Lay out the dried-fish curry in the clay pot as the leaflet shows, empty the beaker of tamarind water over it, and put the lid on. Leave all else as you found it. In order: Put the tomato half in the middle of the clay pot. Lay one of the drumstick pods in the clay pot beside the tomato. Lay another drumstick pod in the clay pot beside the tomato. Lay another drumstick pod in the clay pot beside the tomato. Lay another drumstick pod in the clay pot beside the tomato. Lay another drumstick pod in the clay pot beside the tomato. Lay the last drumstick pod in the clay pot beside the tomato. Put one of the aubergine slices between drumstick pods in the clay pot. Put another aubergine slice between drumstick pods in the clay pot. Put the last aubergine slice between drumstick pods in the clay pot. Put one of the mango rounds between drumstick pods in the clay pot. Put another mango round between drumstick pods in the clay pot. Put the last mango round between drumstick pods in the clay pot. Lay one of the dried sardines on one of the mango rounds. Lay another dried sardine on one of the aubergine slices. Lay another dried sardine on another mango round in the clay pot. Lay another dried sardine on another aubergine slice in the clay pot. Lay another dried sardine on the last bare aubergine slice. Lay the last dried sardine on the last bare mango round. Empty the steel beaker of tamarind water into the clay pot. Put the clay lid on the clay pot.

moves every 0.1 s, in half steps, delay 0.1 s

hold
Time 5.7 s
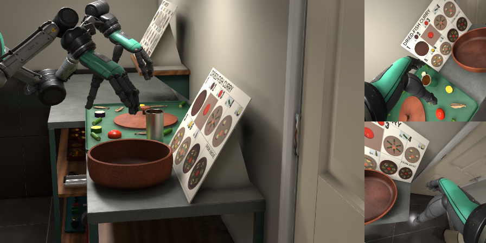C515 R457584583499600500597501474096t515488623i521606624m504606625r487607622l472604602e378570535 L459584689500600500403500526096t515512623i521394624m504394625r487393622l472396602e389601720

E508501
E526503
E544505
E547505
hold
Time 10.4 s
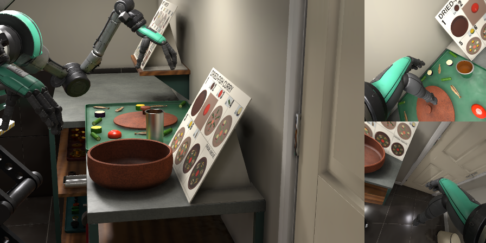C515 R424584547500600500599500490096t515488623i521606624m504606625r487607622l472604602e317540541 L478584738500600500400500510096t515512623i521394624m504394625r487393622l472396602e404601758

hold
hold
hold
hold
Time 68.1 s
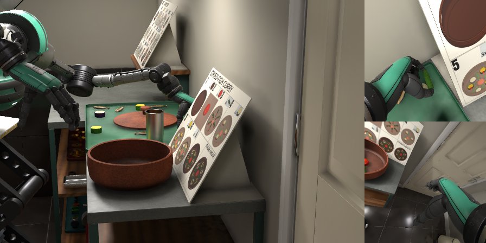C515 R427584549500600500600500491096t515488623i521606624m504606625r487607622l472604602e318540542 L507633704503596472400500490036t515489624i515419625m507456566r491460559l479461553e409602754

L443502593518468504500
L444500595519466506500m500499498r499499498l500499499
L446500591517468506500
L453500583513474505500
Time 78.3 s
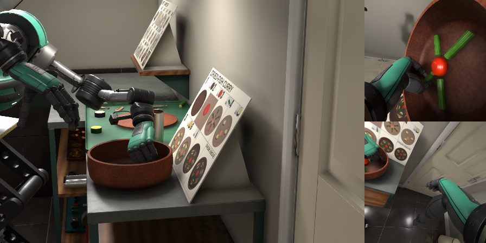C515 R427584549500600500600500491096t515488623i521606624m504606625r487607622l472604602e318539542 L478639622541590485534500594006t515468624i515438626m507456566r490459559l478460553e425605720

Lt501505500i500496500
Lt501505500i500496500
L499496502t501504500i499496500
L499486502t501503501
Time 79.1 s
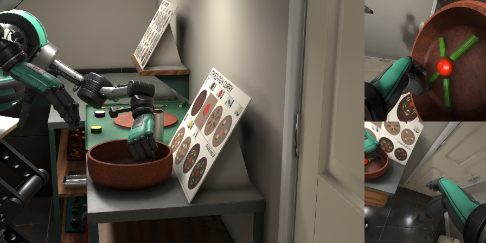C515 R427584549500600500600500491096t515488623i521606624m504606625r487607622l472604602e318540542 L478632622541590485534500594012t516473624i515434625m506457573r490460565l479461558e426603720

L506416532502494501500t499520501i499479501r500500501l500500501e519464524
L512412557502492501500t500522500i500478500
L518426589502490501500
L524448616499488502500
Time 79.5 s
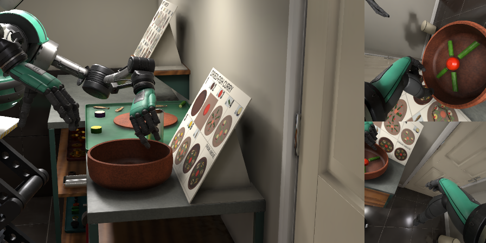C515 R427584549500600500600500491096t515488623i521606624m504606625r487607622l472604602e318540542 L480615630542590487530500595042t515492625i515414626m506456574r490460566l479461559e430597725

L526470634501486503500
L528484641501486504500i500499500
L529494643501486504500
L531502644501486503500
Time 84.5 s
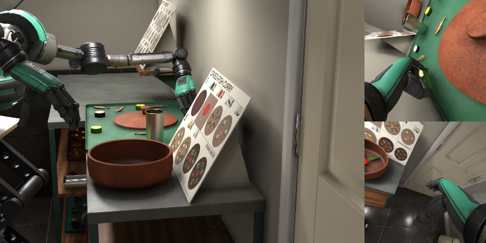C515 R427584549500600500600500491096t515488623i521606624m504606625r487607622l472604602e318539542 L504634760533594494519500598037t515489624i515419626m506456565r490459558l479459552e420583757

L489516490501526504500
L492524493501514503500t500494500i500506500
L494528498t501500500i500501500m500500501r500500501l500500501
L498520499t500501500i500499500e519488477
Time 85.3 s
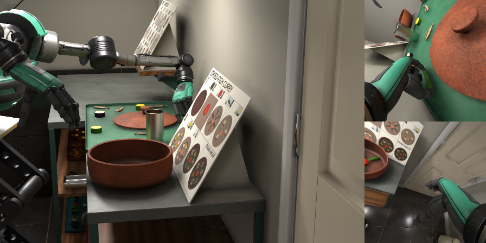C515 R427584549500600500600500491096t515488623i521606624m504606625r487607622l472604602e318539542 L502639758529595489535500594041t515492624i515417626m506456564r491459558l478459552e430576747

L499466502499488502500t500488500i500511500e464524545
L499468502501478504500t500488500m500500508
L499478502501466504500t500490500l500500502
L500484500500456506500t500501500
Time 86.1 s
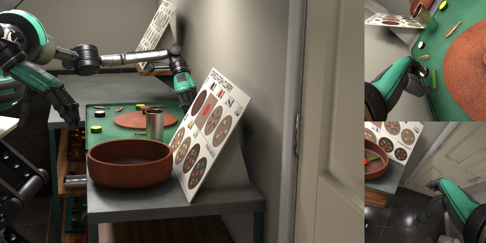C515 R427584549500600500600500491096t515488623i521606624m504606625r487607622l472604602e318540542 L502630759523597504486500599021t515479625i515431626m506456574r491460566l479461559e413585763

L503486503496428511500t500498500i500500499
L502488505495428509500t500499500e457486534
L504486506493428508500
L502488507493428508500i500499501
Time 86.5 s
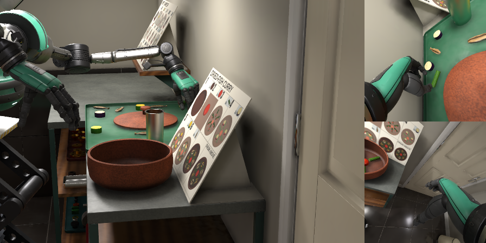C515 R427584549500600500600500491096t515488623i521606624m504606625r487607622l472604602e318540542 L502627760513599510440500580017t515476624i515431625m506457575r491460566l479461559e403585770

L502486507491432508500
L503486510492438506500
L503488510492448504500
L502492505495464502500
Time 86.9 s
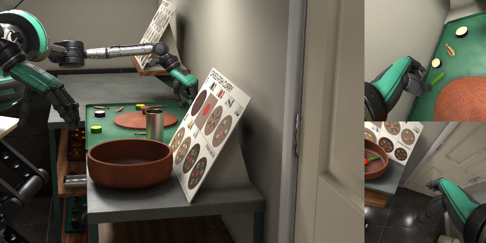C515 R427584549500600500600500491096t515488623i521606624m504606625r487607622l472604602e318540542 L503625762504600507411500545018t515476624i516430626m506457575r491460566l479461559e398582774

hold
L500498500500496500500
hold
hold
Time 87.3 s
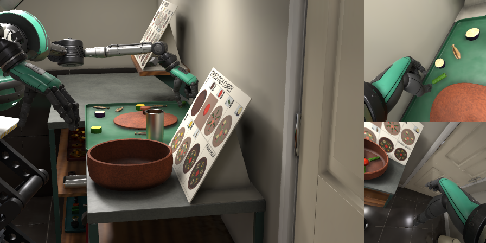C515 R427584549500600500600500491096t515488623i521606624m504606625r487607622l472604602e318540542 L503624762503600506406500535018t515476624i516430626m506457575r491460566l479461559e397581775

hold
L498516493
L499534485
L499550483
L501552485
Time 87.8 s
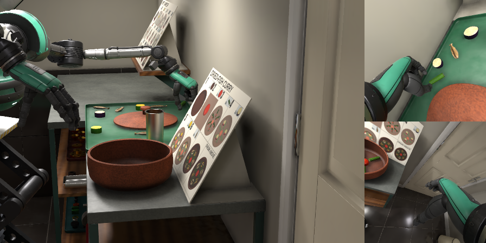C515 R427584549500600500600500491096t515488623i521606624m504606625r487607622l472604602e318540542 L503628760503600506406500535018t515476624i516430626m506457575r491460566l479461559e396582775

L501550492
L500542494t500497500i500504500
L501530496t500495500i500506500
L498522499t500495500i500506500
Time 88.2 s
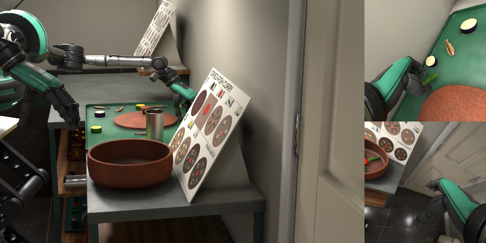C515 R427584549500600500600500491096t515488623i521606624m504606625r487607622l472604602e318540542 L503638758502600506406500535014t515473624i516433626m506457575r491460566l479461559e397586773

L499512502t500495500i500506500
Lt500496500i500506500
Lt500496500i501507500
Lt500496500i501508499
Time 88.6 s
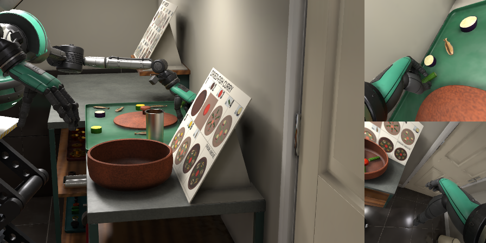C515 R427584549500600500600500491096t515488623i521606624m504606625r487607622l472604602e318540542 L503639758503600506406501535007t515469624i515438626m506457575r491460566l479461559e397586773

Lt500495500i501509499
Lt500496499i501507498m500500499
Lt500492497i501510496m500500497r500500498l500500498
L497500501t501488496i502514495r500500497
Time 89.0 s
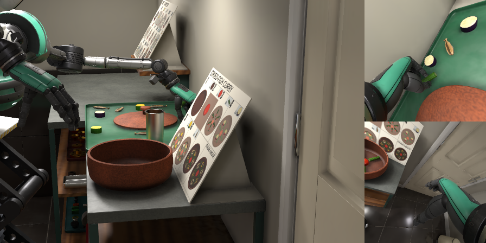C515 R427584549500600500600500491096t515488623i521606624m504606625r487607622l472604602e318540542 L503639758504600506406501535004t515468625i516441627m506456574r491460566l479461559e397586773

L497490501t501488496m500500497l501500497
L498472499t501487496m500500497r500500497
L499452496500498500500m500500497r499500497l501499498
L497438484t501488497m500500497l500500498
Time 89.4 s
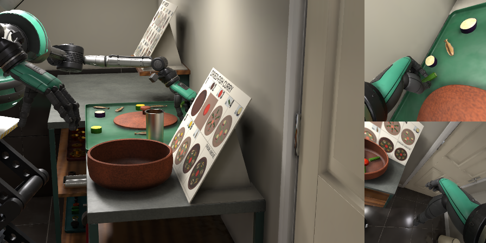C515 R427584550500600500600500491096t515488623i521606624m504606625r487607622l472604602e318540542 L503636759503600506406500535004t515467624i516442626m506456570r491460562l479461556e396585773

L491430470500496500500m500500497r500500497l500500498
L486426449502494501500
L481426426501492503500m500500497r500499497l500499498
L474434402499490502500e508486501
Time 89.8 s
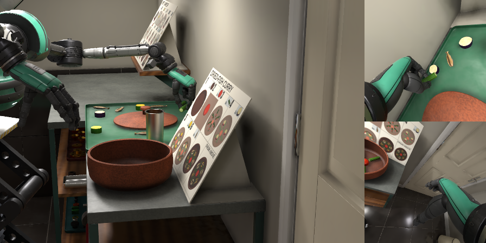C515 R427584550500600500600500491096t515488623i521606624m504606625r487607622l472604602e318540542 L501622751503600507405500531004t515468625i516442626m506456567r490460559l479460554e396581775

L469438386500488500500t502488496m500500497l500499498
L465446374500486500500
L465454366500486500500m500499498r500499499l500499499
L464464363500486500500
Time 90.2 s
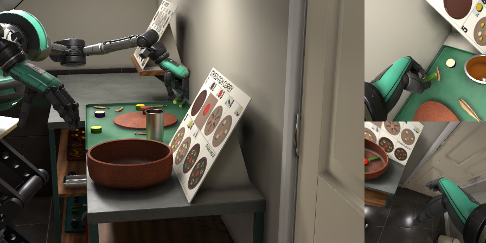C515 R427584549500600500600500491096t515488623i521606624m504606625r487607622l472604602e318540542 L495610727502600507403500523004t515468624i516442626m507456564r490459557l478459552e399580774

L464470363500484500500
L465476361500484500500r499499499
L463482361500484500500
L463492361500484500500e575522409
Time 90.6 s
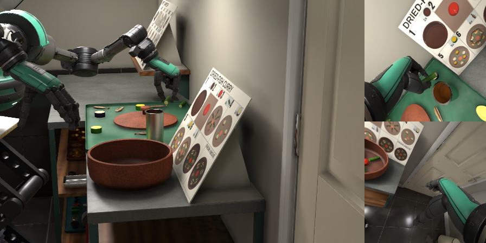C515 R427584549500600500600500491096t515488623i521606624m504606625r487607622l472604602e318540542 L488605699501600507401501512004t515468624i516442626m507455563r490458556l478458551e411587763

L464498359500484500500e572518400
L464504359500484500500e566516387
L463510361499484502500e556514380
L463516361500486500500
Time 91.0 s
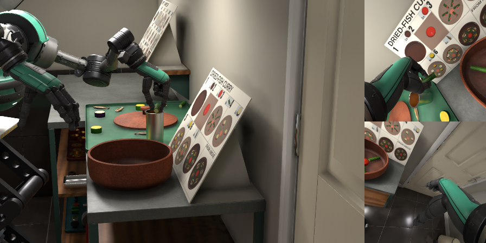C515 R427584549500600500600500491096t515488623i521606624m504606625r487607622l472604602e318540542 L480605670500600507400500500004t515468624i516442626m507455563r489458556l478458551e426591743

L462520363500486500500
L462524362500486500500e524500375
L462530363500488500500e522472385
L465534368500490500500e525446396
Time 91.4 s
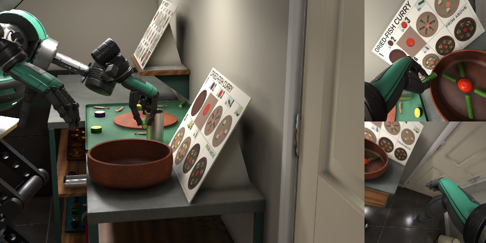C515 R427584549500600500600500491096t515488623i521606624m504606625r487607622l472604602e318539542 L473610642499600507400500490004t515467624i516442626m507455563r489458556l478458551e433593717

L467536379500490500500e520434405
L473534400498492499500e510440415
L480524421498494499500e502446433
L487516451e500462458
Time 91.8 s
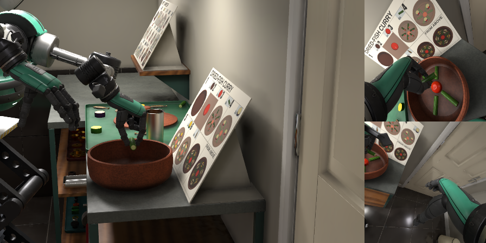C515 R427584549500600500600500491096t515488623i521606624m504606625r487607622l472604602e318540542 L467616618499600508401500484004t515467624i516442626m507455563r489458556l478458551e437581697

L493506478e500482481
Le501496498
hold
hold
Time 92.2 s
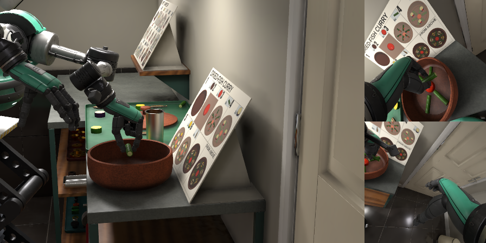C515 R427584549500600500600500491096t515488623i521606624m504606625r487607622l472604602e318539542 L465618614499600507401500483004t515467624i516442626m507455563r489458556l478458551e437576691

L500500500
hold
hold
L503520497e501496496
L507542492e500494494
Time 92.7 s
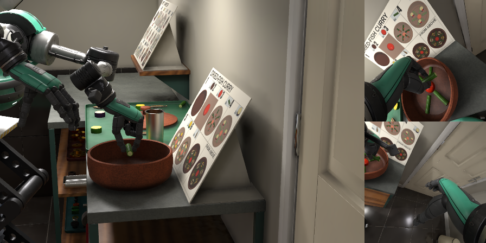C515 R427584549500600500600500491096t515488623i521606624m504606625r487607622l472604602e318539542 L465618614499600507401500483004t515467624i516442626m507455563r489458556l478458551e437576691

L508562490e495506490
L506566489e491520489
L503562492
L501552496
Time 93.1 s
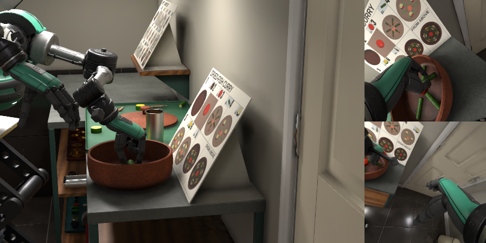C515 R427584549500600500600500491096t515488623i521606624m504606625r487607622l472604602e318539542 L467630612499600507401500483004t515467624i516442626m507455563r489458556l478458551e436577689

L503538499e492528497
L500528500t501491497i502509497e492522499
L500518500t500497499i500503499
L500508500t500501500i500499500
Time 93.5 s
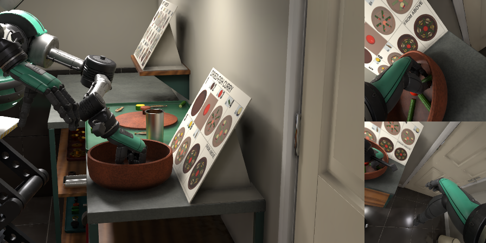C515 R427584549500600500600500491096t515488623i521606624m504606625r487607622l472604602e318540542 L467638611499600507401500483005t515468624i516442626m507455563r489458556l478458551e434583689

Lt500501500
Lt500502500i500498500
L500502500t500502500i499497500
Lt500505500i499492500m500500502r500501501l500501501
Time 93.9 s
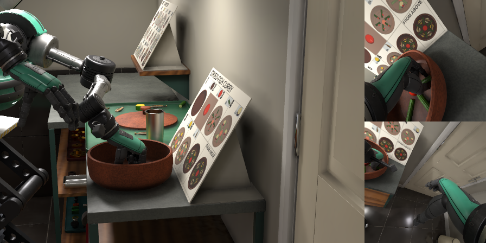C515 R427584549500600500600500491096t515488623i521606624m504606625r487607622l472604602e318539542 L467639611499600507401500483008t515470624i516440626m507455563r489458556l478458551e434583689

Li499491500m500499504r501503503l500502504
Lt500502500i499491499m500501506r500501506l500501503
Lt500499500m500501503r500501505l501502504
L499494502t500498500m500502505l501502503
